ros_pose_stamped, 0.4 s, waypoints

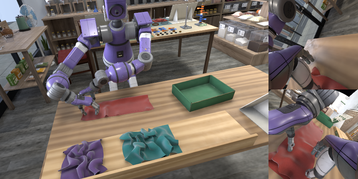R 524 -259 42, 0 10 -99, 0 99 10, 46, tips 15 16 125, 21 77 126, 4 77 126, -13 77 122. L 418 -287 16, 27 -22 -94, 52 85 -5, 82, tips 14 4 124, 21 -92 126, 4 -93 125, -13 -93 122. Base. Camera 1267 -126 658, -81 14 -57, 22 97 -7
right_pose: {position: {x: 0.5240, y: -0.2593, z: 0.0419}, orientation: {x: 0.001, y: 0.999, z: 0.051, w: 0.002}}
right_gripper: {position: 0.0463}
right_thumb: {thumb_x: 0.0151, thumb_y: 0.0160, thumb_z: 0.1247}
right_index: {index_x: 0.0210, index_y: 0.0771, index_z: 0.1256}
right_middle: {middle_x: 0.0039, middle_y: 0.0774, middle_z: 0.1257}
right_ring: {ring_x: -0.0128, ring_y: 0.0775, ring_z: 0.1216}
left_pose: {position: {x: 0.4181, y: -0.2870, z: 0.0159}, orientation: {x: 0.260, y: 0.949, z: -0.073, w: 0.163}}
left_gripper: {position: 0.0816}
left_thumb: {thumb_x: 0.0144, thumb_y: 0.0041, thumb_z: 0.1242}
left_index: {index_x: 0.0212, index_y: -0.0923, index_z: 0.1256}
left_middle: {middle_x: 0.0039, middle_y: -0.0928, middle_z: 0.1252}
left_ring: {ring_x: -0.0128, ring_y: -0.0930, ring_z: 0.1219}
base: {forward: 0.0000, left: 0.0000, turn_left: 0.000}

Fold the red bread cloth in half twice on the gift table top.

right_pose: {position: {x: 0.5236, y: -0.2652, z: 0.0409}, orientation: {x: 0.001, y: 0.998, z: 0.064, w: 0.001}}
right_gripper: {position: 0.0458}
right_thumb: {thumb_x: 0.0155, thumb_y: 0.0169, thumb_z: 0.1245}
right_index: {index_x: 0.0209, index_y: 0.0773, index_z: 0.1259}
right_middle: {middle_x: 0.0039, middle_y: 0.0776, middle_z: 0.1257}
right_ring: {ring_x: -0.0128, ring_y: 0.0772, ring_z: 0.1215}
left_pose: {position: {x: 0.4178, y: -0.2859, z: 0.0208}, orientation: {x: 0.259, y: 0.949, z: -0.075, w: 0.161}}
left_gripper: {position: 0.0763}
left_thumb: {thumb_x: 0.0185, thumb_y: -0.0012, thumb_z: 0.1239}
left_index: {index_x: 0.0212, index_y: -0.0926, index_z: 0.1255}
left_middle: {middle_x: 0.0040, middle_y: -0.0928, middle_z: 0.1259}
left_ring: {ring_x: -0.0128, ring_y: -0.0928, ring_z: 0.1219}
